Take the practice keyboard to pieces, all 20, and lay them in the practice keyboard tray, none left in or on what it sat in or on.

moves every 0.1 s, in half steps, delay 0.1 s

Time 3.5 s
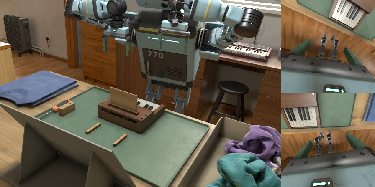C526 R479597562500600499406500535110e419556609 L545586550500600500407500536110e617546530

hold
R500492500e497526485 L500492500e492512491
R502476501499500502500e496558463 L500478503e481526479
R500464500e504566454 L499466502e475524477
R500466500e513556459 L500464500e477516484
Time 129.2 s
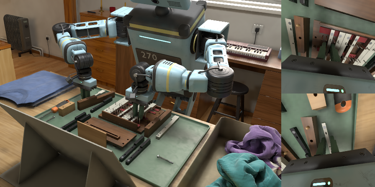C526 R442656544500600500415500552015e402588609 L509650502500600500415500553016e580590474

hold
L500500500
hold
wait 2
R500482500 L500488500
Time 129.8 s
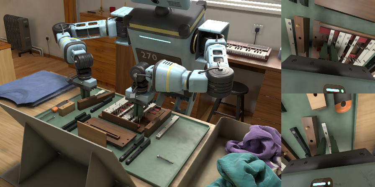C526 R442656544500600500415500552015e402588609 L509650502500600500415500553008e580590474

R501460498 L500474500
R507430495e498464493 L500458500
R517414488e498458483 L507452498
R550434464e509474442 L537460476
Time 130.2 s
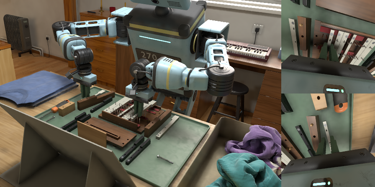C526 R443645544500600500415500552015e401582607 L509643502500600500415500553008e581586473

R586472439e525492394 L578476453
R606494424e539502374 L606490434
R608500426e550504376 L616506432
R608502428e558504385 L609530437
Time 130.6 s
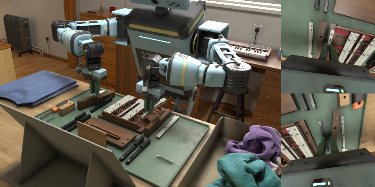C526 R462639531500600500414500552015e409581583 L526639492500600500415500553008e605583473

R605504429 L593556447
R603502429 L555570468
R596502434 L523574488
R573502449 L504552498
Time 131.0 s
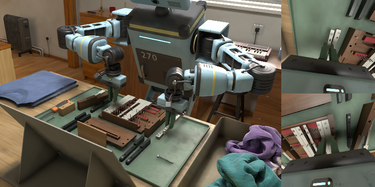C526 R482639518500600501415499552015e421582566 L542649483500600501415500553008e618587477

R548500467 L500528500
R523500485e518494484 L499512502
hold
hold
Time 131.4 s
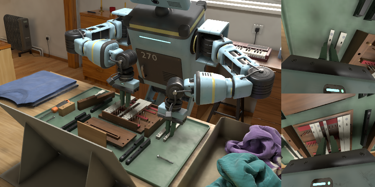C526 R494640510500600501415500552015e432582556 L543657483500600500415500553008e618590478

hold
hold
R500524500 L499502502500500500510
R500546500 L499502502500500500507
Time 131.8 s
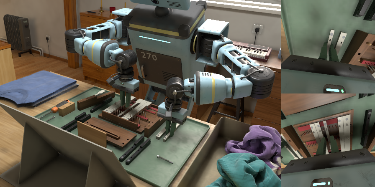C526 R494640510500600500415500552015e432582556 L543657483500600500415500553008e618590478

R499544502
R500530500
R500518500 L500498500
R500510500
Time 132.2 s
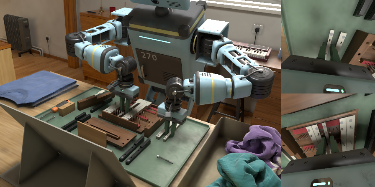C526 R493648510500600501415500552015e432587556 L542657483500600500415500553015e618590478

hold
R500502500
R500500500499500502485
hold
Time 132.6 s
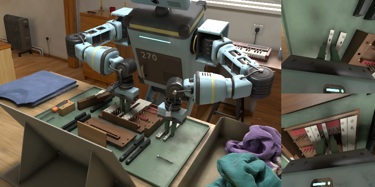C526 R493649510500600500415500552015e432588557 L543657483500600500415500553015e618590478

hold
hold
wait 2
R500488500 L500482500
R500474500 L500464500e504480498
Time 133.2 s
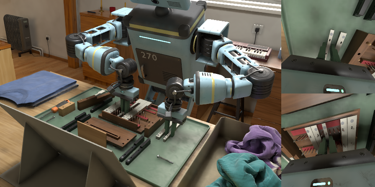C526 R494649510500600500415500552008e432588556 L543657483500600500415500553015e618590478

R500458500 L497450503e503472497
R495454503 L497448510500500500503
R471460520 L487452528
R441474540 L479462548
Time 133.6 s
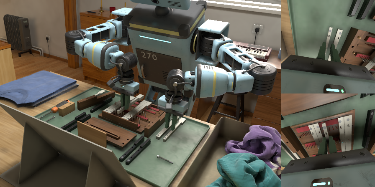C526 R493642511499600500415500552008e431583557 L542647484500600500415500553018e618586477

R417488556e429488571 L470478561
R405498565e427492585 L468492567501500498503
R401502566e428496596 L470498568
R403502568e436496603 L471498570
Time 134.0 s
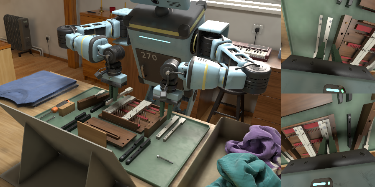C526 R477638521500600499414500552008e417581570 L537642496500600500415500553021e611585475

R403502568e444500609 L471500570
R401502566e453498614 L470498568502500501503
R401506566e462498616 L471498570
R407510566e474496608 L470498568
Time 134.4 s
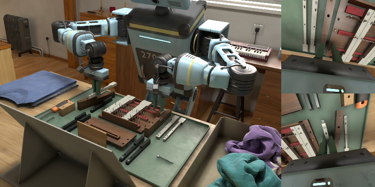C526 R455639535500600499414500552008e405581594 L530642510500600500415500553024e597586473

R420536556 L471498567
R439562543 L474498564500500500503e427502507
R465570523 L477498553
R488560508 L480498543
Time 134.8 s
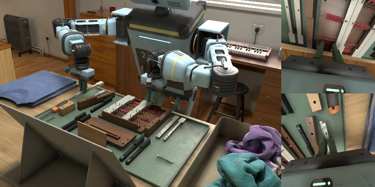C526 R438646547499600500414500552008e401583614 L524641525500600500415500552027e582588473

R500544500 L487500531
R501524498 L492500519
R500510500 L495500509
hold
